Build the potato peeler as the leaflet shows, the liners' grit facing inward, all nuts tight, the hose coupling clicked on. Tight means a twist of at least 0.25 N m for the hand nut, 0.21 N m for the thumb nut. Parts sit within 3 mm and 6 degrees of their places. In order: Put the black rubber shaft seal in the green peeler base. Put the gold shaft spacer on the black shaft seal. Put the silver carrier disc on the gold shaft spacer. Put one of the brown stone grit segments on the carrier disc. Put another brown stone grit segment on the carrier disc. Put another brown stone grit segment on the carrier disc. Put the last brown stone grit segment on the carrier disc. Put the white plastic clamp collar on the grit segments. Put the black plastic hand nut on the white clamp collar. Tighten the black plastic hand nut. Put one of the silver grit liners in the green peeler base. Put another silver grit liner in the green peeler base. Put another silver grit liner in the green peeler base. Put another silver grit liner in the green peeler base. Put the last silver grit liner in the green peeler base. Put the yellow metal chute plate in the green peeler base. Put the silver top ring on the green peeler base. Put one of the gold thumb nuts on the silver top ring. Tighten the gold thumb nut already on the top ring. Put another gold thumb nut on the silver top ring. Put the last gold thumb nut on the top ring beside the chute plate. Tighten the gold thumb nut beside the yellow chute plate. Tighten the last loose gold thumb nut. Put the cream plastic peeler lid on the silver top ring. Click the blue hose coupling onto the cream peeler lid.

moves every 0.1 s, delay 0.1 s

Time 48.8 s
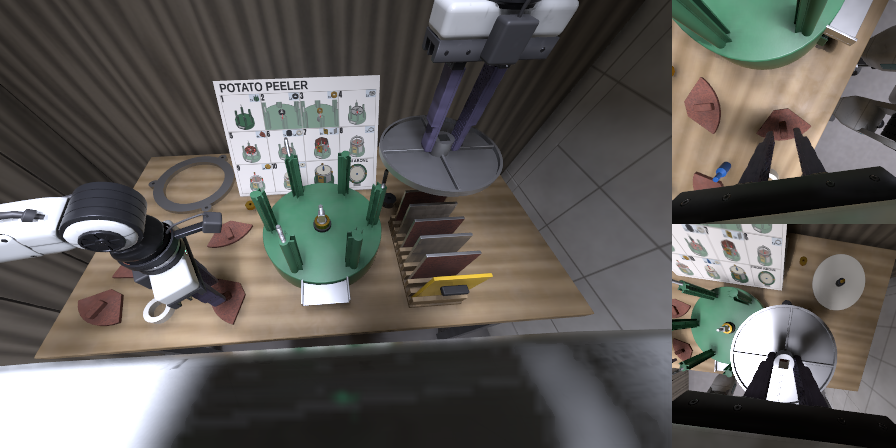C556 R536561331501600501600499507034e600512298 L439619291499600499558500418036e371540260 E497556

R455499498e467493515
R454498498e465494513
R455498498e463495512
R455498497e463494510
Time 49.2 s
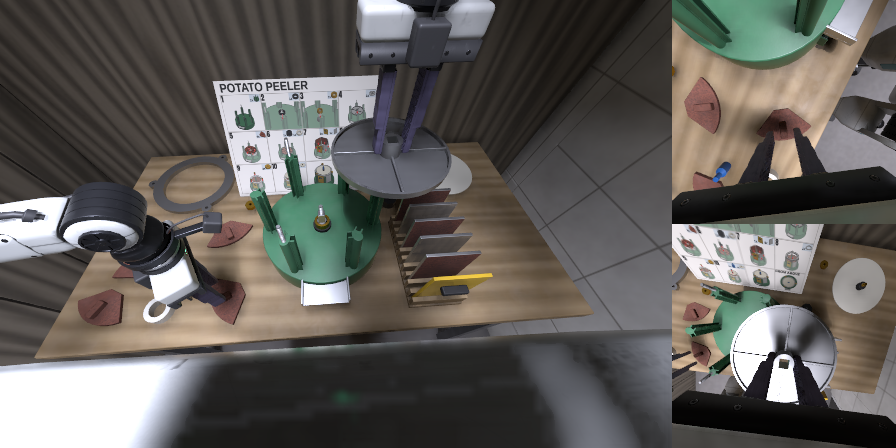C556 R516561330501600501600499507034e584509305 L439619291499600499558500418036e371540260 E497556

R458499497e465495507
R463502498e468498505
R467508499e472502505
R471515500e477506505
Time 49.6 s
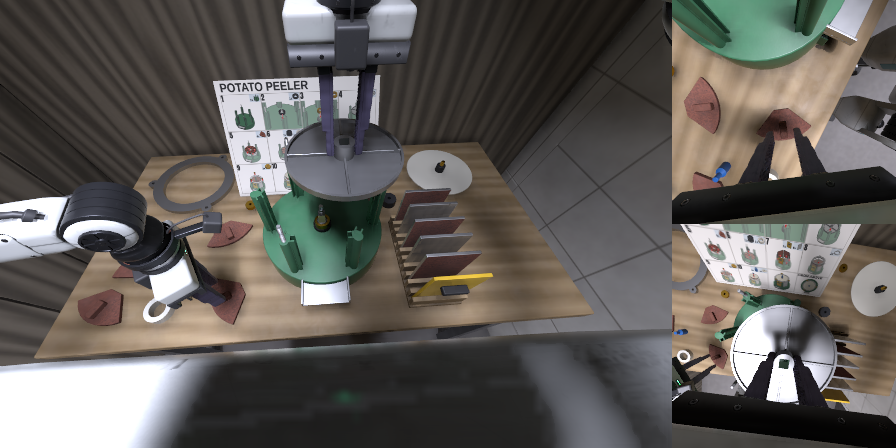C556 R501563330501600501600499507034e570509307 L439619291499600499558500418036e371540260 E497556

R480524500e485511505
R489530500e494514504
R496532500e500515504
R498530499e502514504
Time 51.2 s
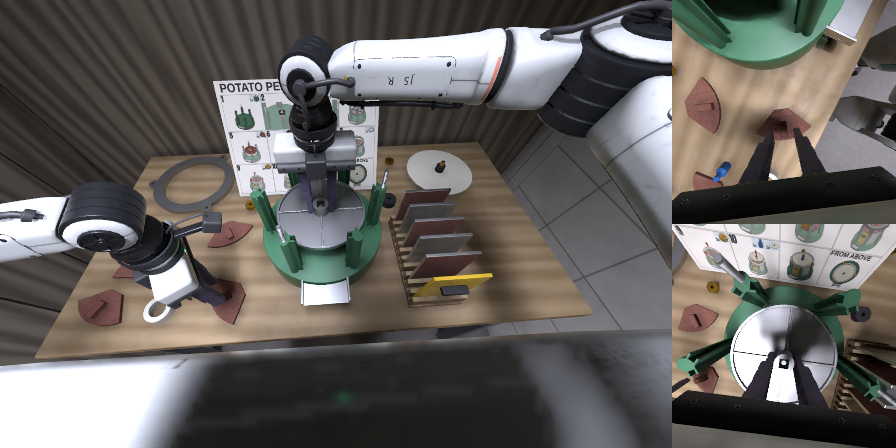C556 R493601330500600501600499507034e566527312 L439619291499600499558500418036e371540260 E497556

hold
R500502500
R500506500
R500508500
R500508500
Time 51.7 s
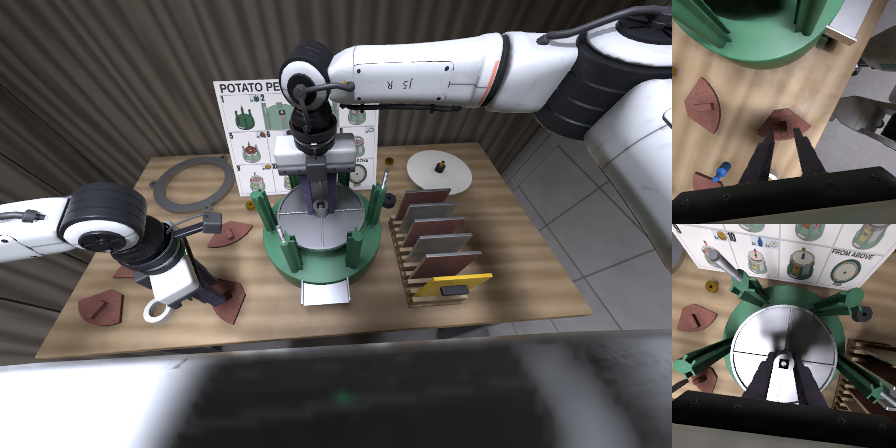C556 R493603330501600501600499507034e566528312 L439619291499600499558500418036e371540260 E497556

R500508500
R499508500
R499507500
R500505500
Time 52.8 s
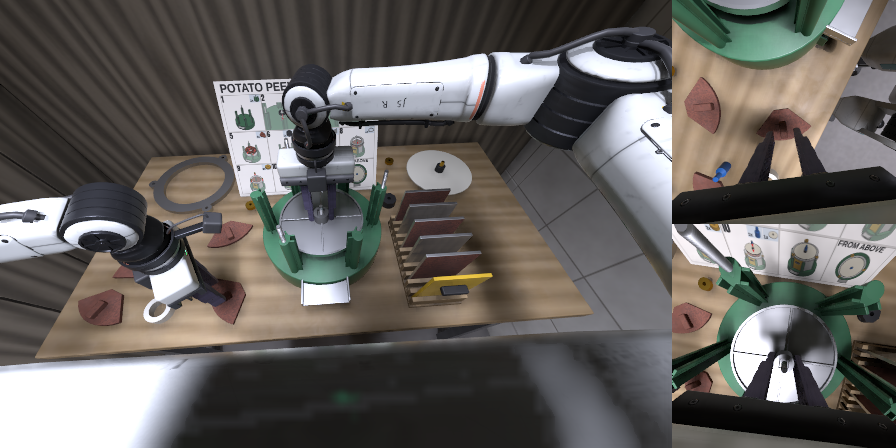C556 R493608330501600501600499507034e565530312 L439619291499600499558500418036e371540260 E497556

hold
R500501499
hold
hold
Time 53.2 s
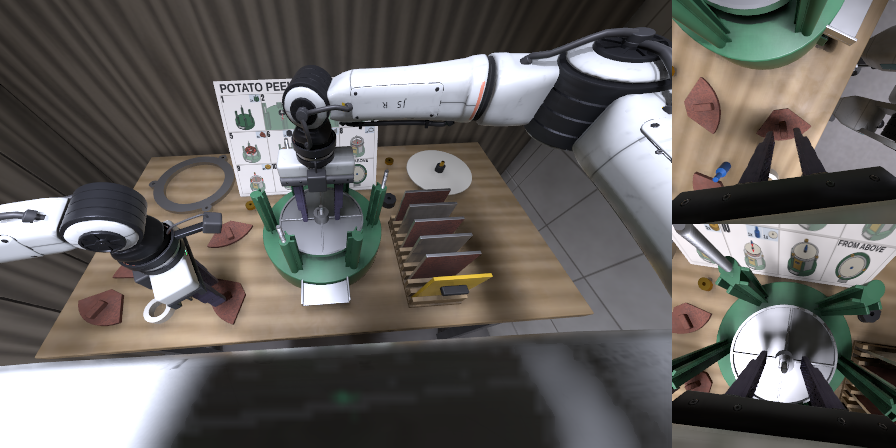C556 R493609330501600502600499507062e565530312 L439619291499600499558500418036e371540260 E497556

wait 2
R500495500
R500489500
R500480500
R500472500
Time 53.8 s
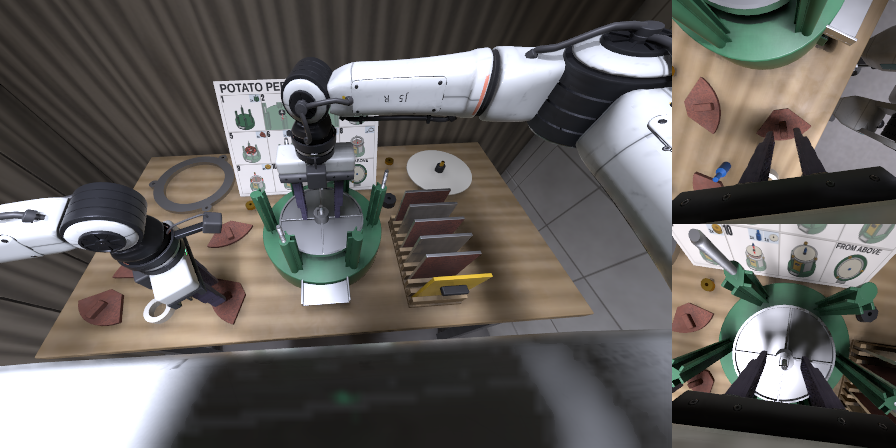C556 R493604330501600501600499507062e566528312 L439619291499600499558500418036e371540260 E497556

R500464500
R499458500
R500456501
R502457501
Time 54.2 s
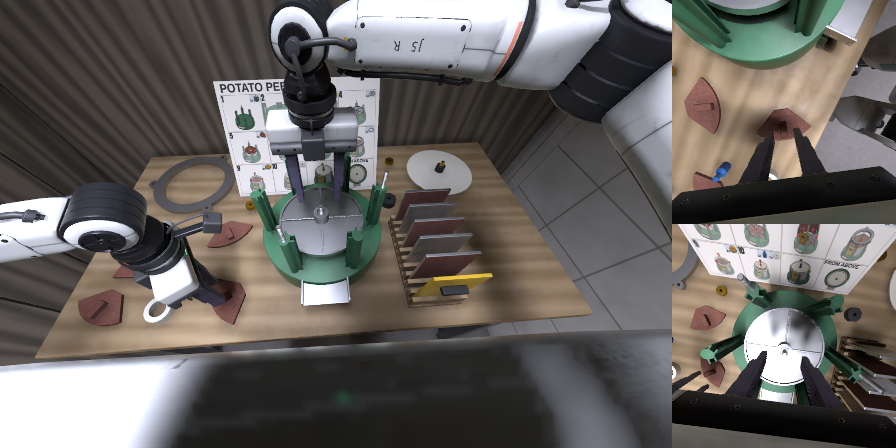C556 R493586330500600502600499507062e566520311 L439619291499600499558500418036e371540260 E497556

R505459502
R509463504
R517470508
R525477511
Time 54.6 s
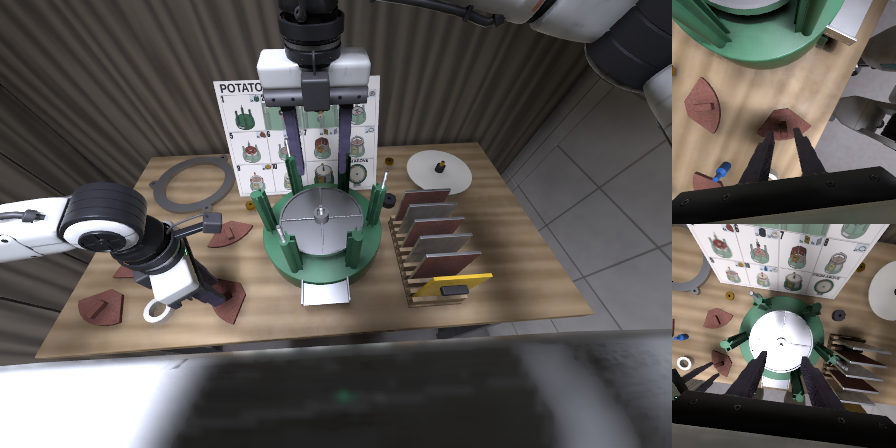C556 R497570332500600502600499507062e568513309 L439619291499600499558500418036e371540260 E497556

R531487514
R535495517e525498495
R539502518e528501495
R542505518500500500500
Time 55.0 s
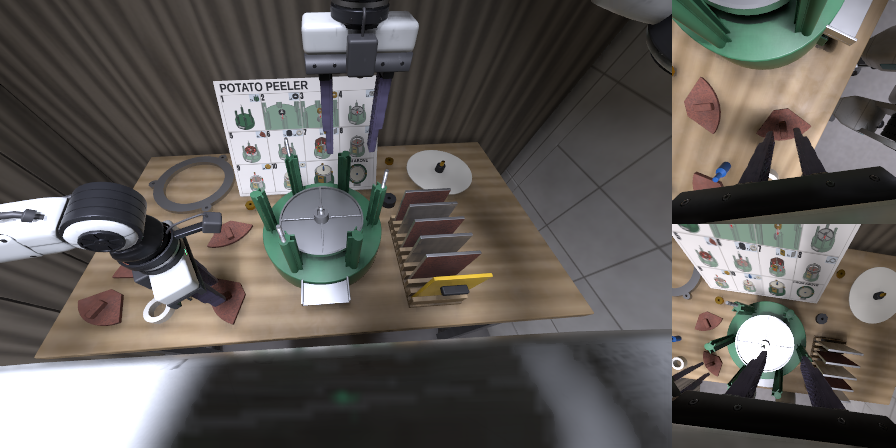C556 R512567339500600501600500507062e579512307 L439619291499600499558500418036e371540260 E497556

R543507519
R543506521
R543505521
R544506520
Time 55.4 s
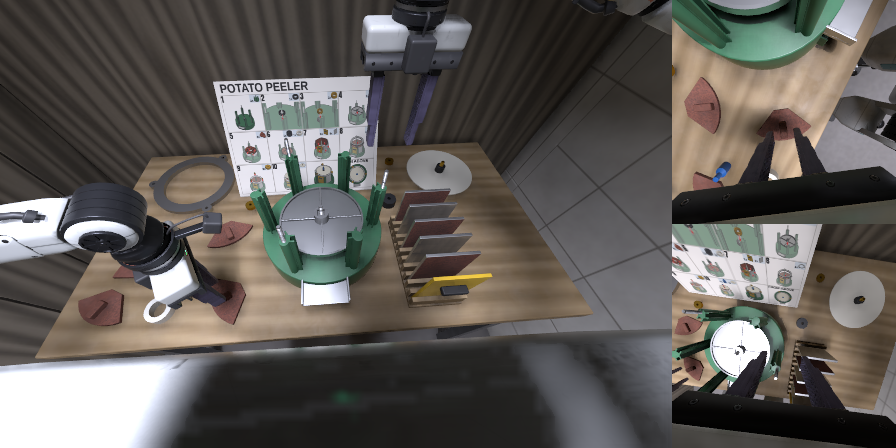C556 R531570348500600501600500507062e591516304 L439619291499600499558500418036e371540260 E497556

R544506519
R541505519
R535504517
R529504514
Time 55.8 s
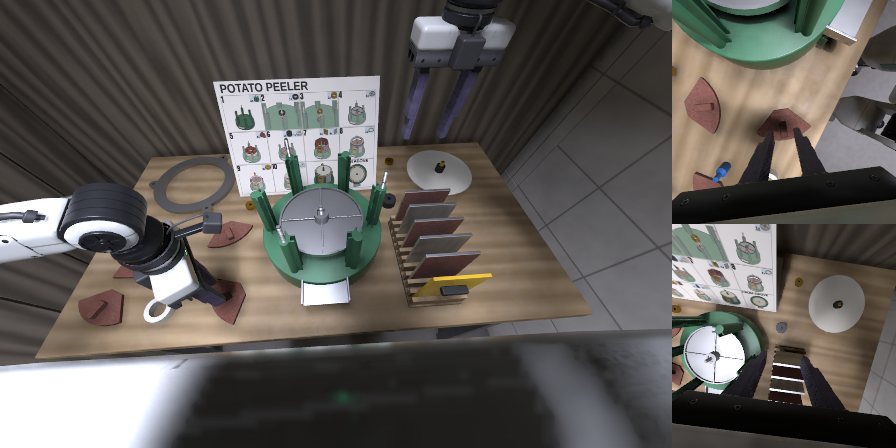C556 R549572356500600501600500507062e598518302 L439619291499600499558500418036e371540260 E497556

R523503511
R519503508
R513502505
R508501504
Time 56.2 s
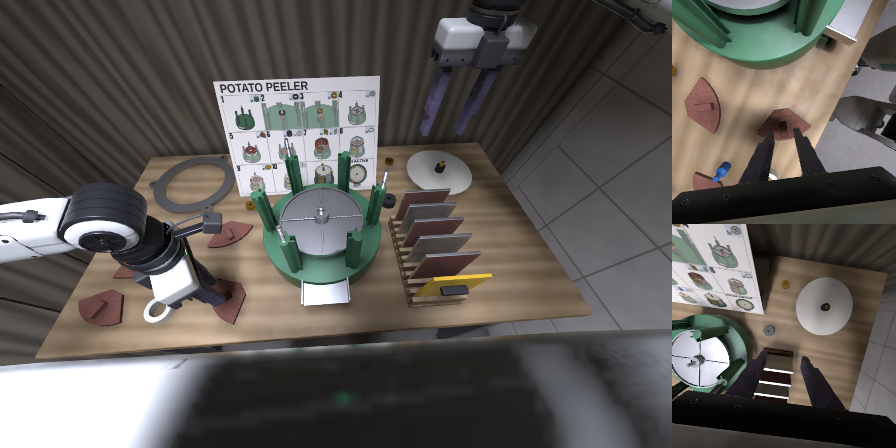C556 R557573359500600501600500507062e601520301 L439619291499600499558500418036e371540260 E497556

hold
R501500501
hold
hold
L500505500
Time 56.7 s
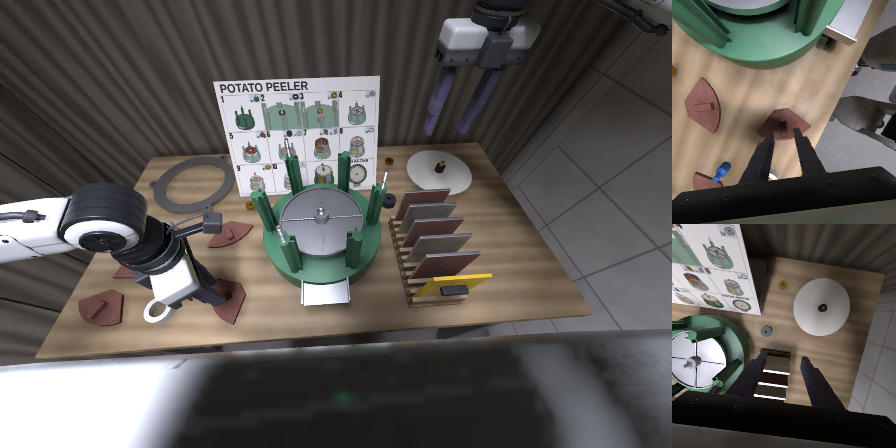C556 R558573360500600501600500507062e601520301 L439619291499600499558500418036e371540260 E497556

L500510500
L500516500
L499519501
L499519500
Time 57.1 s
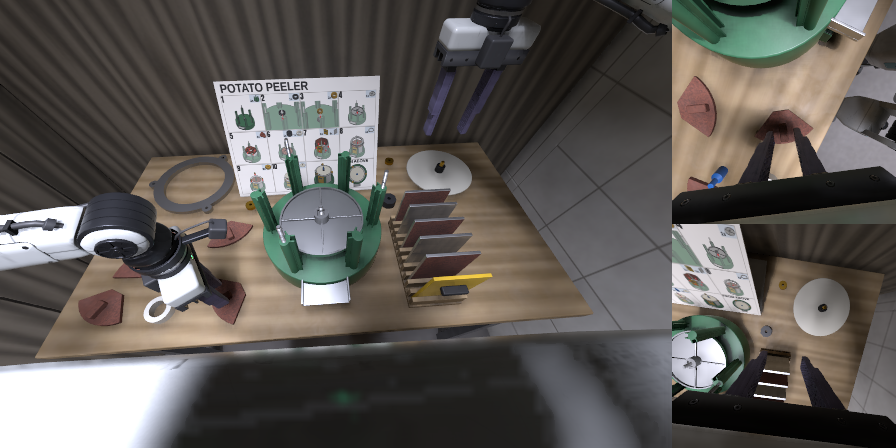C556 R558573360500600501600500507062e601520301 L439626292499600499558500419036e372543261 E497556

L499516500
L500512500
L500508500
L500504500
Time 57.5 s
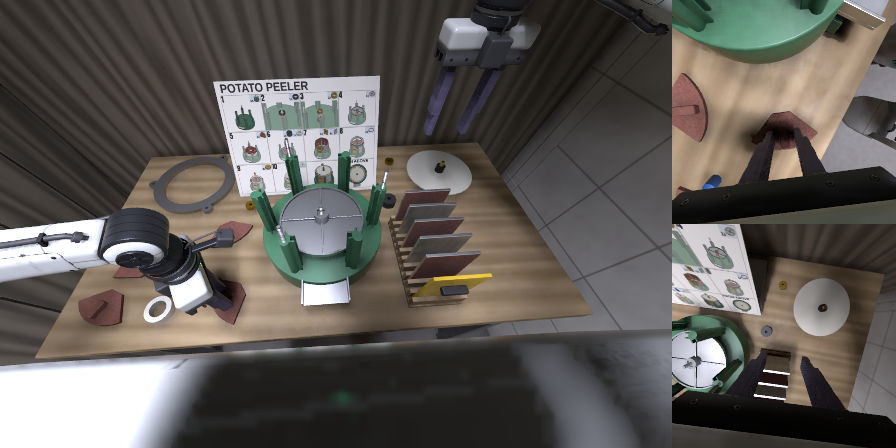C556 R558573360500600501600500507062e601520301 L439631292499600499558500418036e372545262 E497556

hold
hold
L500501500500500500464
hold
hold
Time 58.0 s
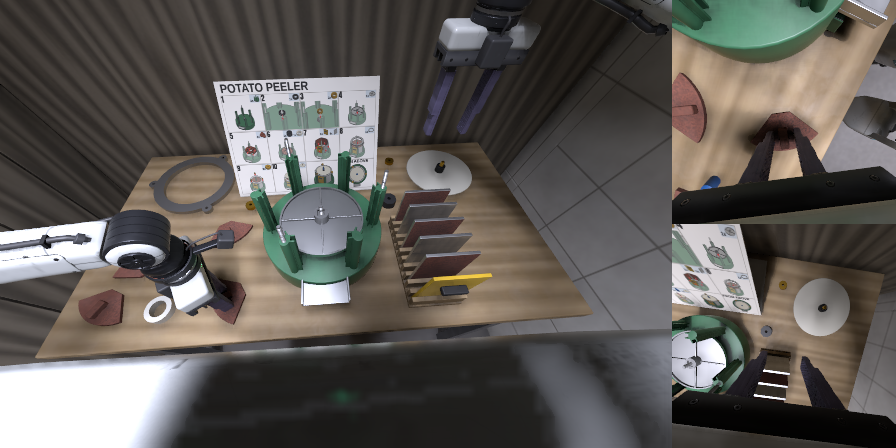C556 R558573360500600501600500507062e601520301 L439631292499600499558500418024e372545262 E497556

hold
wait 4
L500496500
L500489499
L500479500
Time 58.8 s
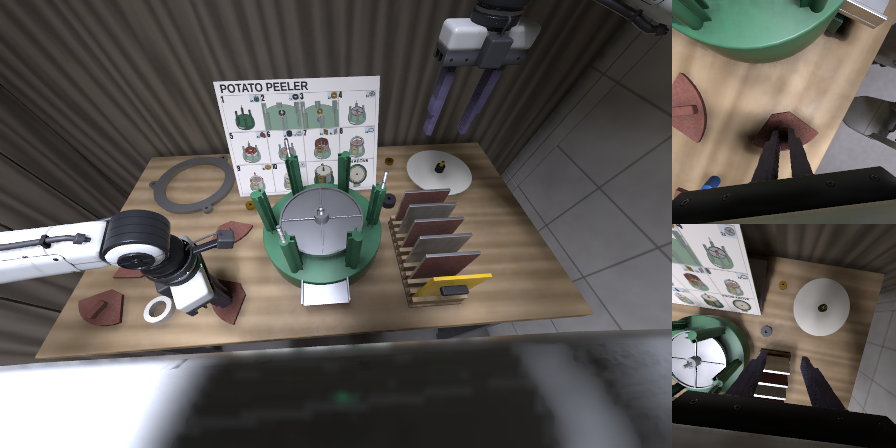C556 R558573360500600501600500507062e601520300 L439630292499600499558500418015e372544261 E497556

L499471500500499500500
L500463500
L501457500500499500500
L501452500500498500500e498481499
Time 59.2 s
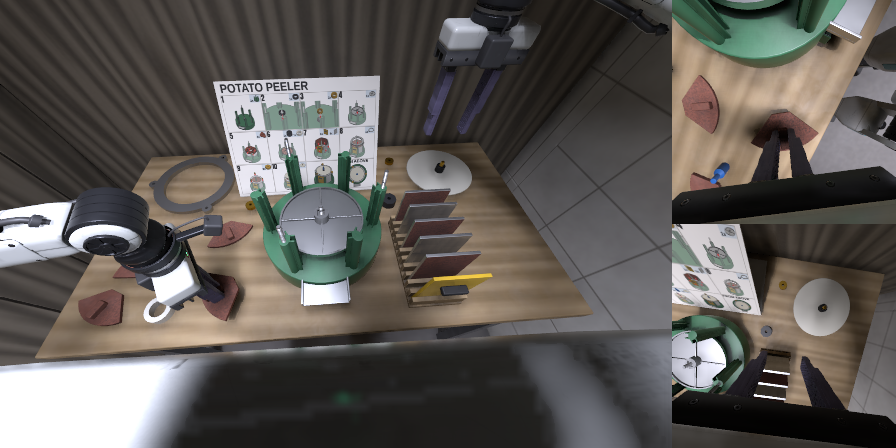C556 R558573360500600501600500507062e601520301 L439616291500600500559500419015e371539259 E497556

Re500497499 L501450501e500479500
L501449500499499500500
L500450499499498500500
L501451501500498500500
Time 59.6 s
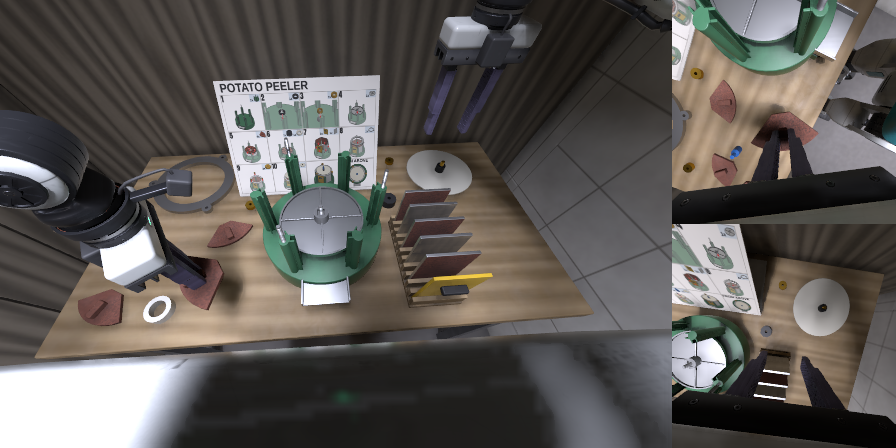C556 R558573360500600501600500507062e601519300 L439594292500600500561500420015e370530259 E497556

L505451505500498500500
L513453509500497500500
L520457514500497500500e519475527
L529466520500496500500e526474534
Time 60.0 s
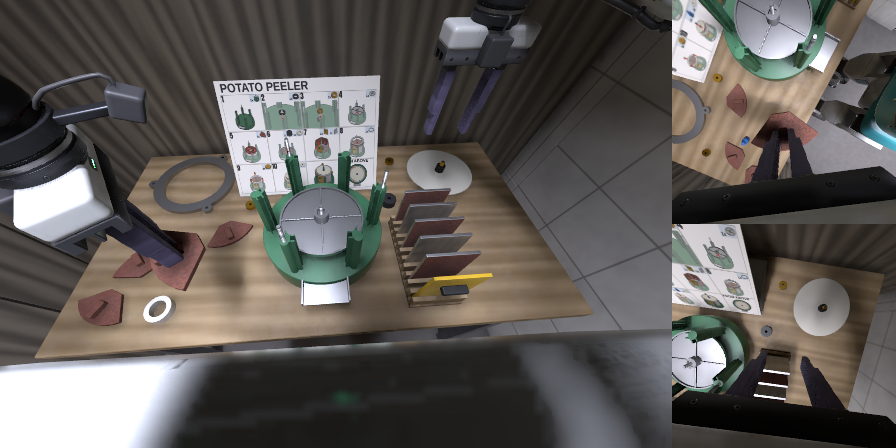C556 R558573360500600501600500507062e601519300 L443573294500600500564500423015e376521267 E497556

L536476524500496500500e532478537
L540486526500496500500e536483537
L542492527500495500500e537487534
L541496527501496499500e537489530
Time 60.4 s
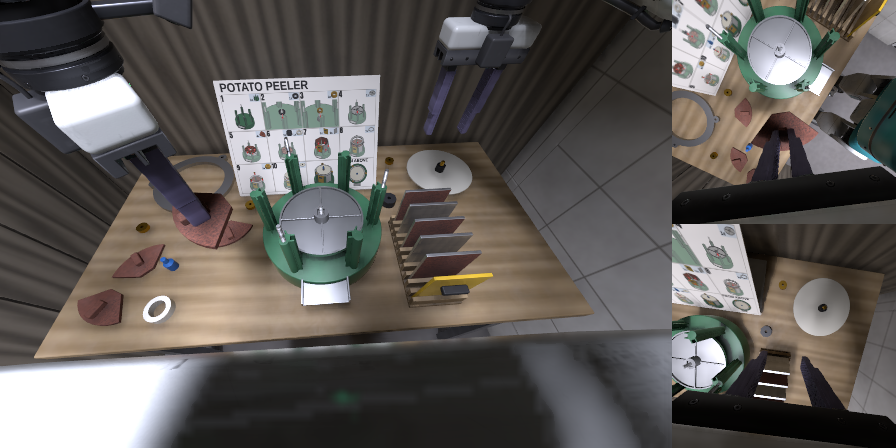C556 R558573360500600501600500507062e601518300 L459563305499600499568500427015e391512283 E497556

L539499526501496499500
L535501522501496499500
L530503519501497499500
L525510517501498499500
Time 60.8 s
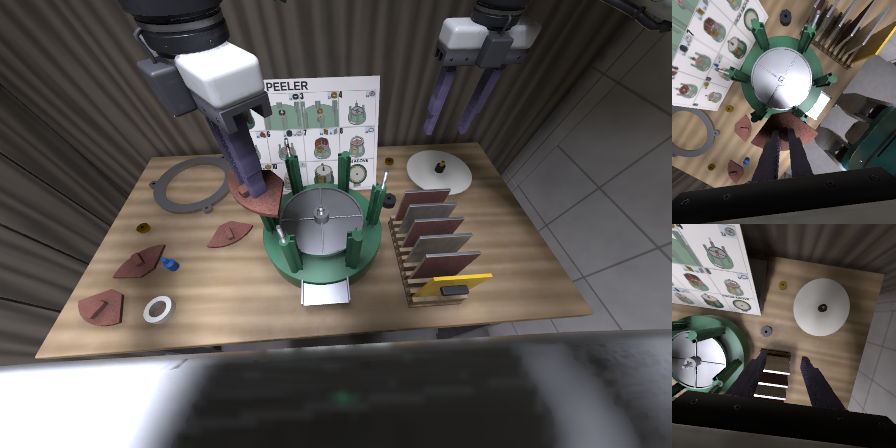C556 R558573360500600501600500507062e601519300 L475563315499600499573500431015e406511293 E497556

L521518515501498500500
L514526510
L507532505
L502534502e498514503
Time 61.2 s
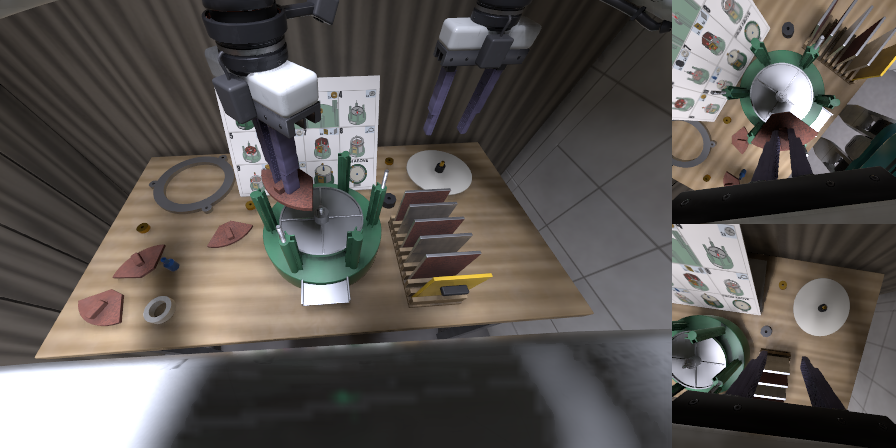C556 R558573360500600501600500507062e600519300 L483572320499600499574500433015e411516297 E497556

L500534500500499499500e497514502
L500535499e496516502
L499536500e498517502
L499534500e498516502
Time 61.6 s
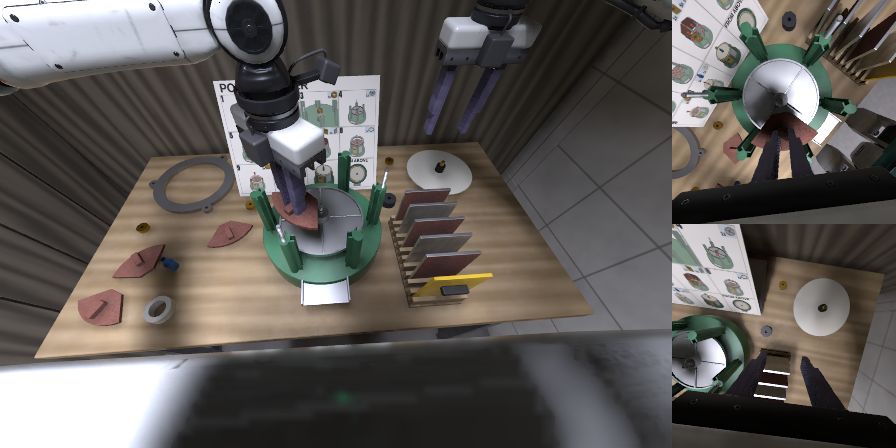C556 R558573360500600501600500507062e601519300 L483588321500600499575500433015e410522298 E497556

L500532499
L500526499
L501520500
L501514500
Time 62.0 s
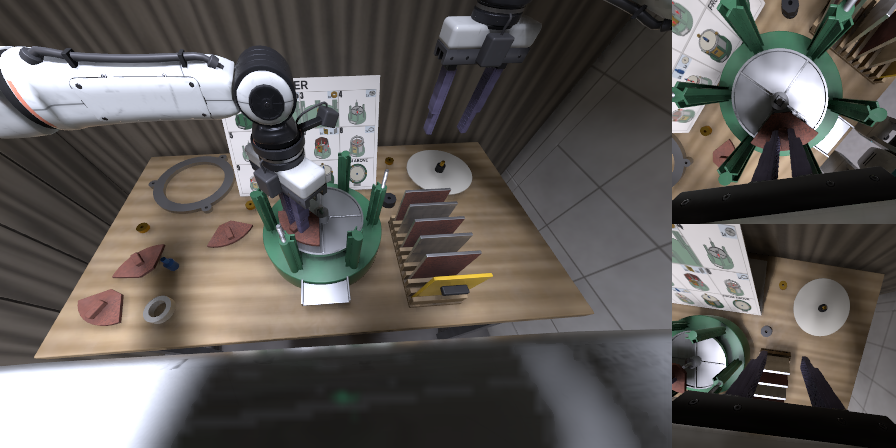C556 R558573360500600501600500507062e601518300 L483601320500600499575500434015e410528299 E497556

L500509500
L500504500
hold
hold
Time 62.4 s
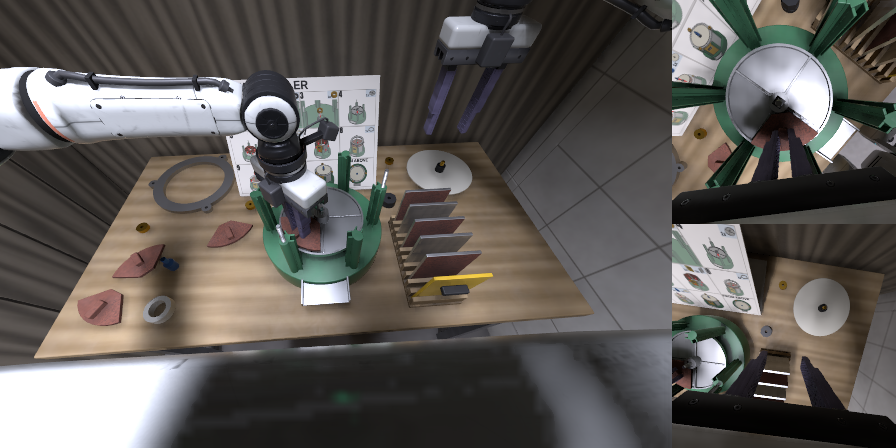C556 R558573360500600501600500507062e601518300 L483604320500600499575500434015e411530299 E497556

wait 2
L500501499500499500500
L501502499500498500500
L501504499
L500504499
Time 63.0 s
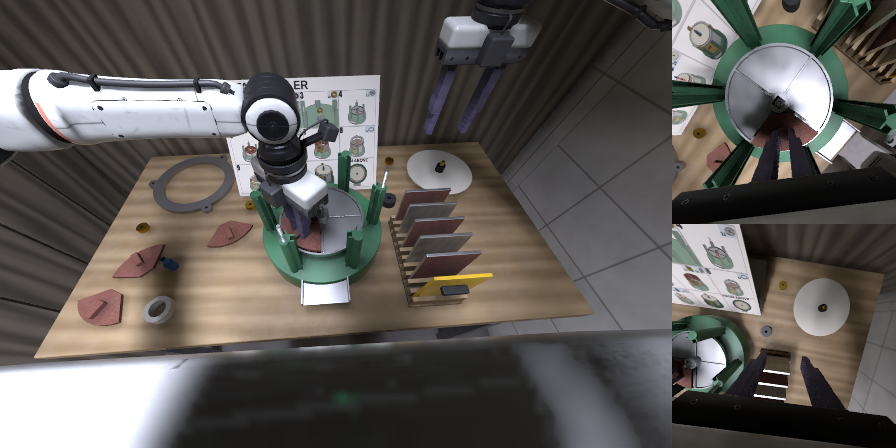C556 R558573360500600501600500507062e601518300 L483605320500600499576500435015e411530300 E497556

L500504499
L500503500
hold
hold
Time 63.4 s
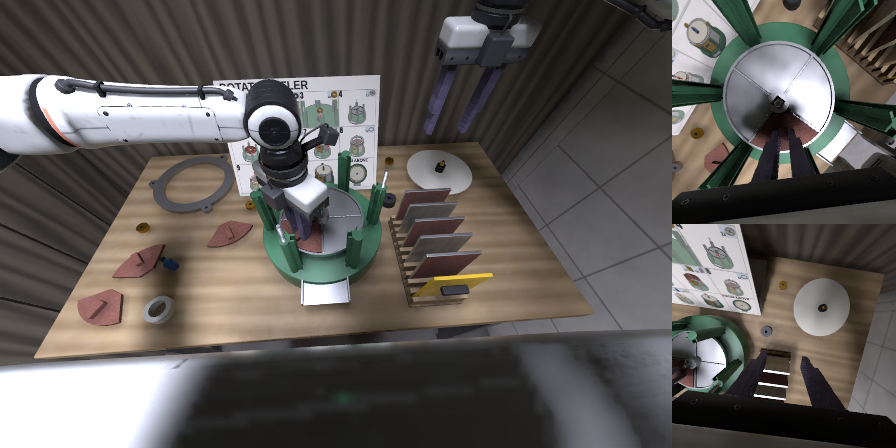C556 R558573360500600501600500507062e601519300 L483607320500600499576500435015e411531300 E497556

hold
L500501500500500500519
hold
hold
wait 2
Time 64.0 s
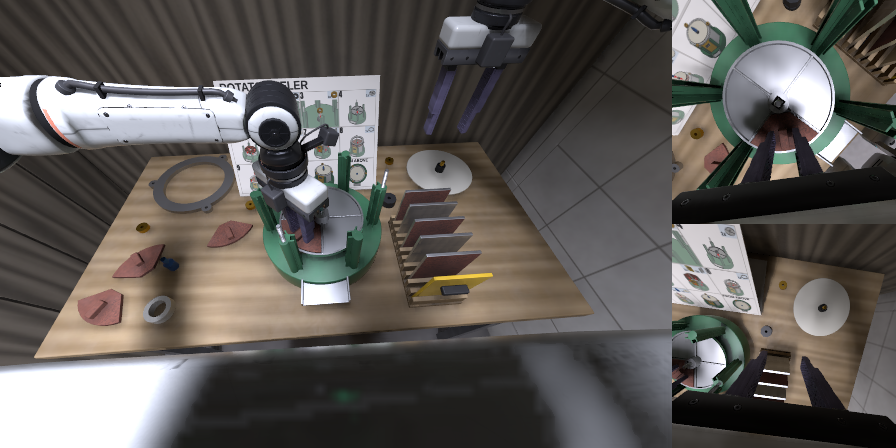C556 R558573360500600501600500507062e601519300 L483607320500600500576500435034e411531300 E497556

hold
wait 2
L500495500
L501488500
L501478501
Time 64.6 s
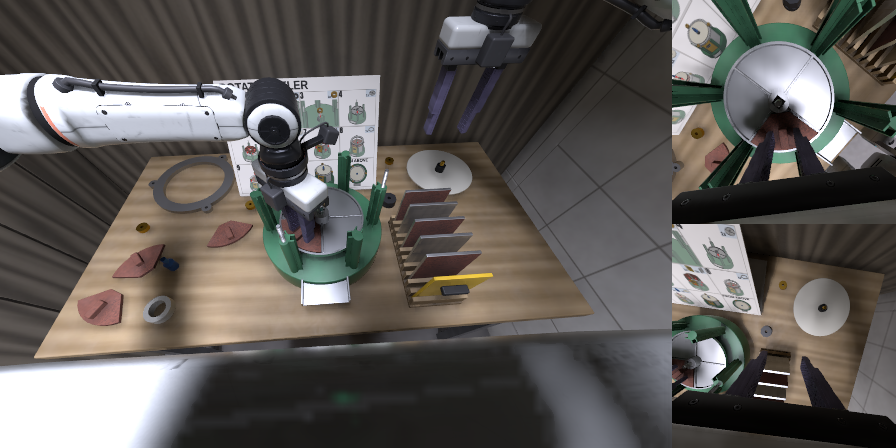C556 R558573360500600501600500507062e601518300 L483603320500600499576500435034e411530300 E497556

L501469501
L501461501e500478497
L500456500e501475496
L499454499e502477496
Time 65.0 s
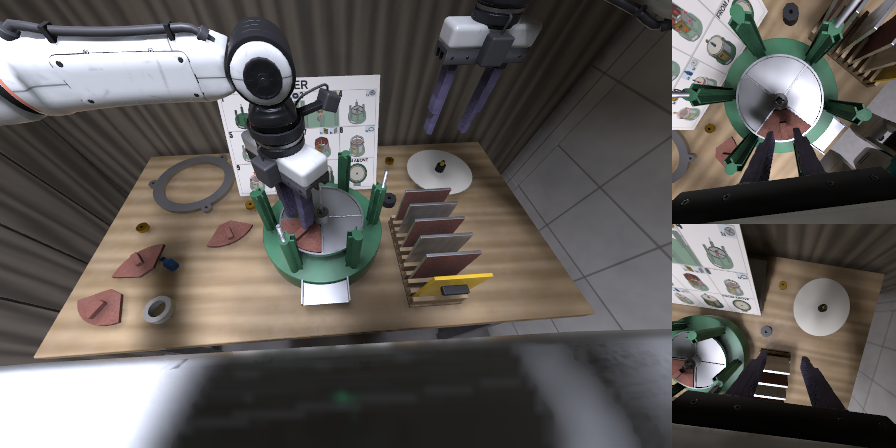C556 R558573360500600501600500507062e601518300 L484588320500600500576500435034e411521298 E497556

L499456499e502479496
L495461499e499481495
L489465498
L480471494500498500500
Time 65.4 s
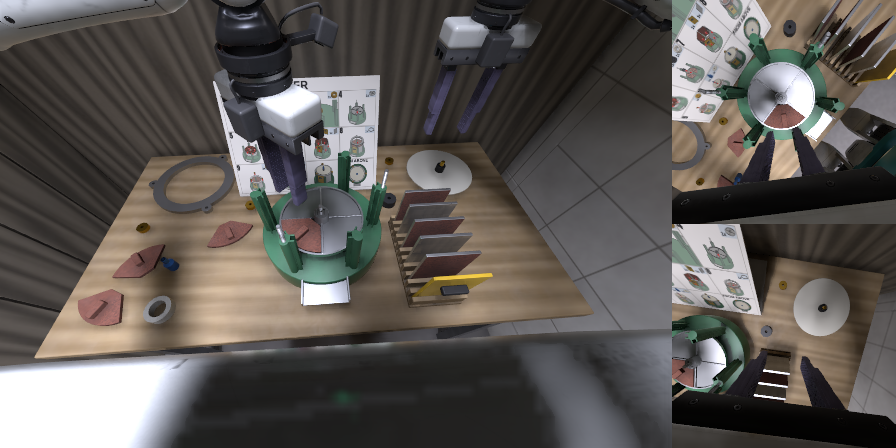C556 R558573360500600501600500507062e601519300 L480569319500600500576500435034e410513296 E497556

L473479491500497500500
L467490490499497501500
L464499489499497501500
L459504487500496500500
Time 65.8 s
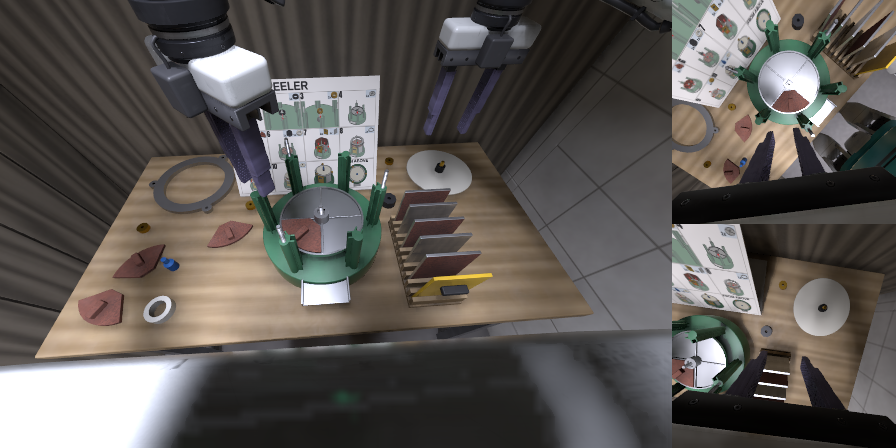C556 R558573360500600501600500507062e601519300 L465565315500600500579500439034e398513289 E497556

L454505486500496500500e462508470
L451505485499496501500e463508466
L451505485499496501500
L451504485500496500500
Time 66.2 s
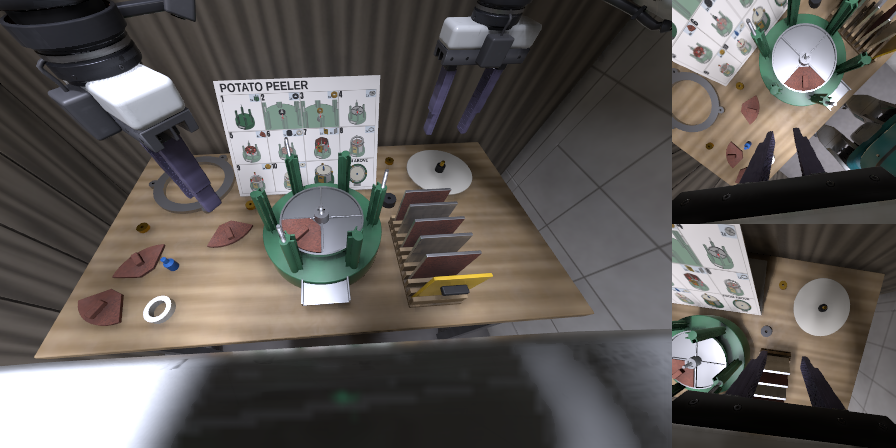C556 R558573360500600501600500507062e601519300 L446567309500600500583500443034e381517274 E497556

L450504485500496500500
L450505484499496501500
L450505484499495501500
L451504485500495501500
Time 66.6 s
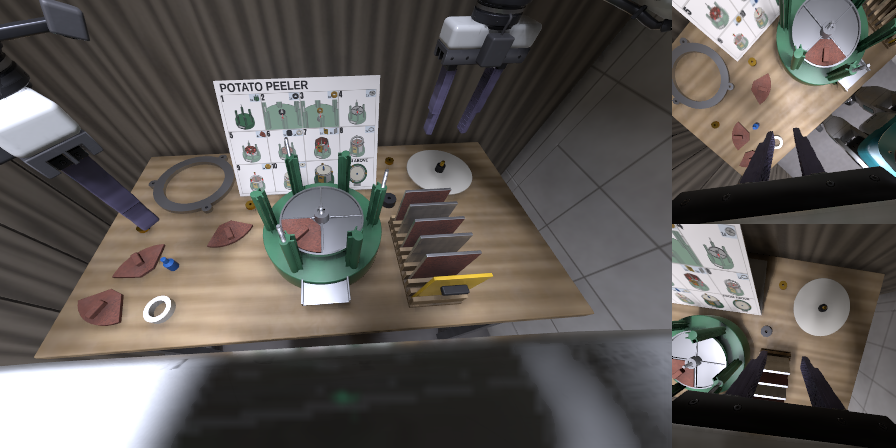C556 R558573360500600501600500507062e601519300 L424569302501600500586499449034e369525254 E497556

L452505486500496501500
L451506486499496501500
L450506486499496501500
L451505485500496501500
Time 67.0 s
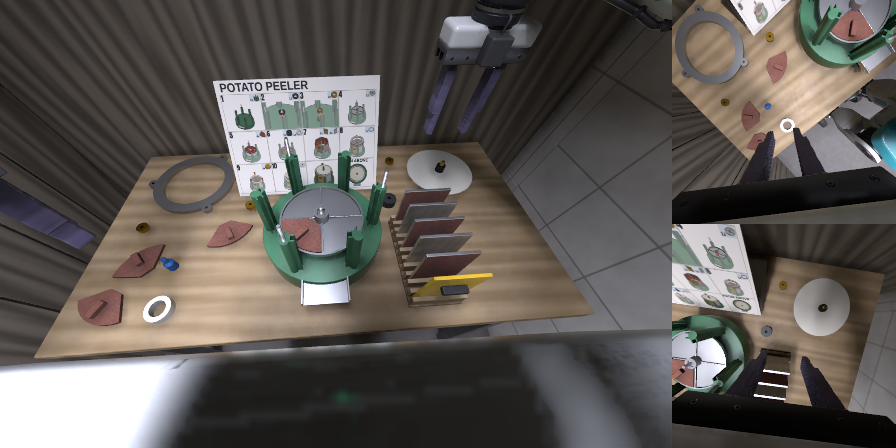C556 R558573360500600501600500507062e601519300 L403571296501600499589499455034e364531235 E497556

L451506485500495501500
L452512486500495501500
L454519488500496501500
Re500500500 L460528489500497501500e503511473
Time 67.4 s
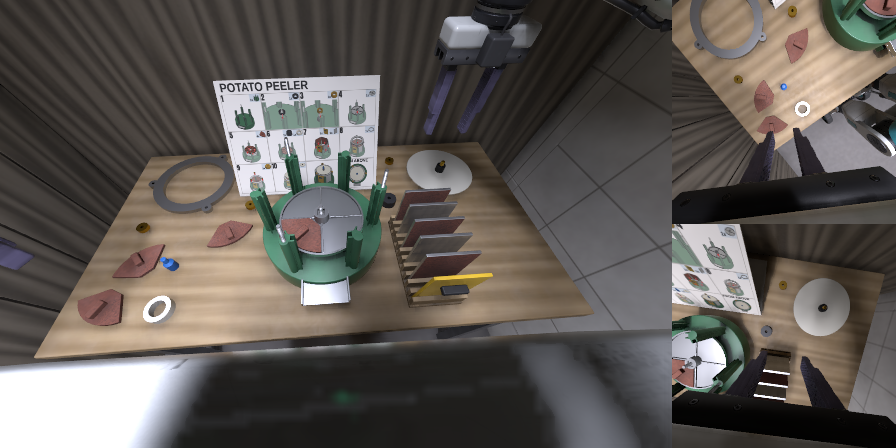C556 R558573360500600501600500507062e601519300 L382577289500600500592499461034e365536220 E497556

L467536491500497501500e504511477
L477543494
L485547497500499501500
L493547499
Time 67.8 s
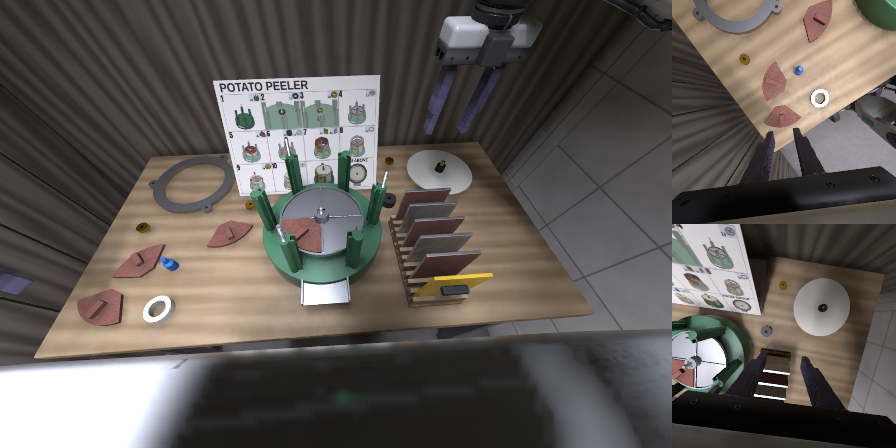C556 R558573360500600501600500507062e601518300 L371595287500600499593500463034e366538212 E497556

L498546500
L500545501
L500544501
L500540500e500502504
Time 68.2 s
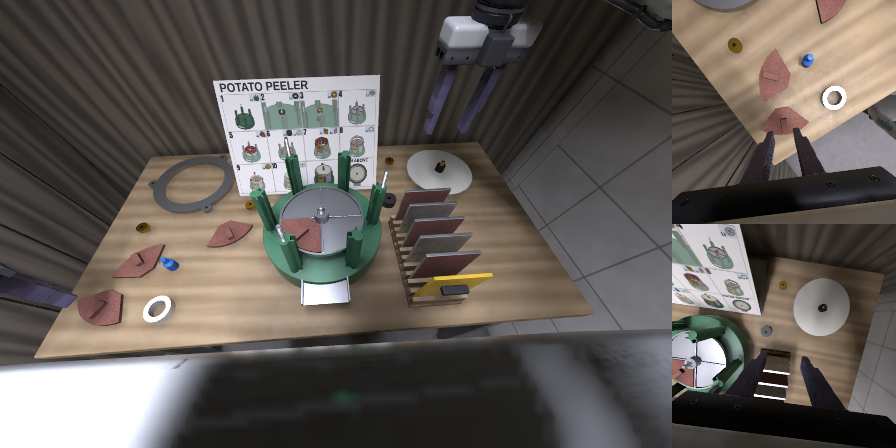C556 R558573360500600501600500507062e601518300 L370615287500600499593500463034e366537212 E497556

L500535500
L501528501
L501523499
L499516499
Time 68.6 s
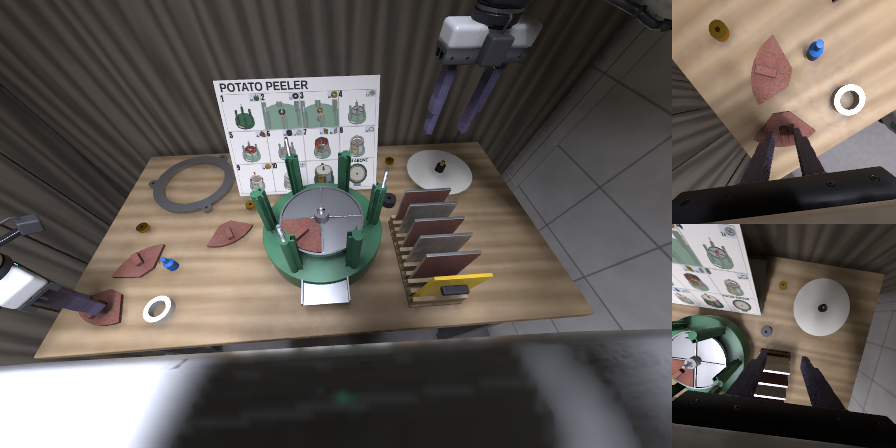C556 R558573360500600501600500507062e601518300 L370628286500600499593500464034e365538214 E497556

L499510499
L500505500
hold
hold
L500501500500500500466
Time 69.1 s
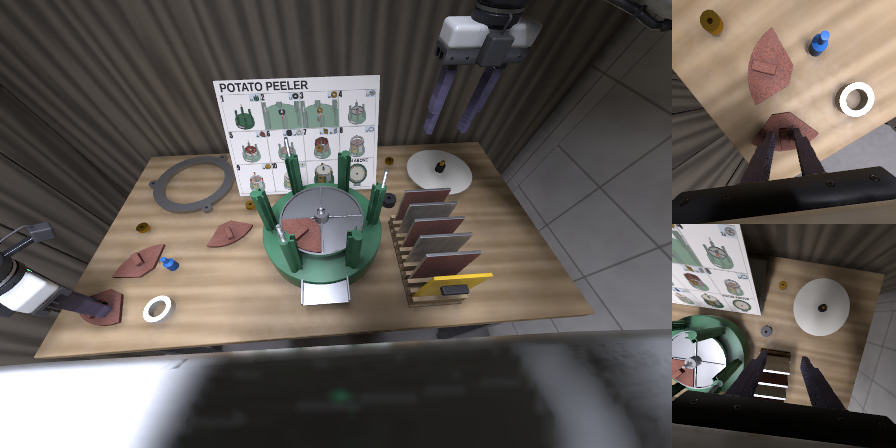C556 R558573360500600501600500507062e601518300 L370631286500600499593500463034e365538215 E497556

hold
hold
hold
hold
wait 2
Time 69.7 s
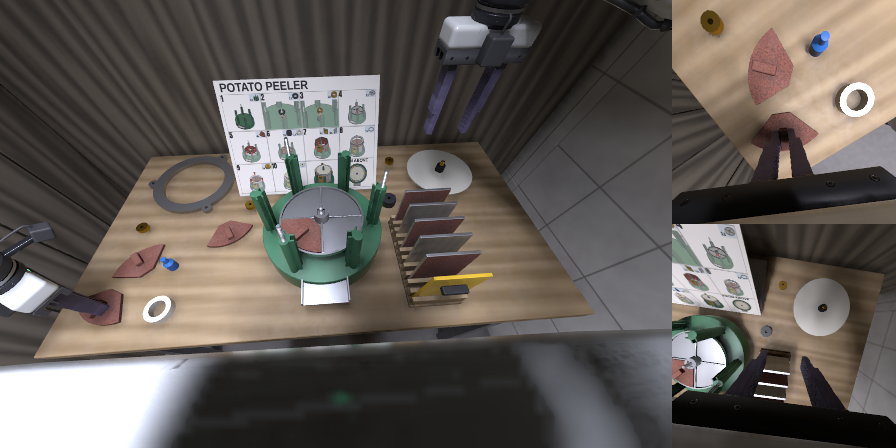C556 R558573360500600501600500507062e601518300 L370631286500600499593500463015e365538215 E497556

hold
L500495499500499500500
L500488499500498500500
L500478501500497500500
L500469501500497500500
L501461500500496499500
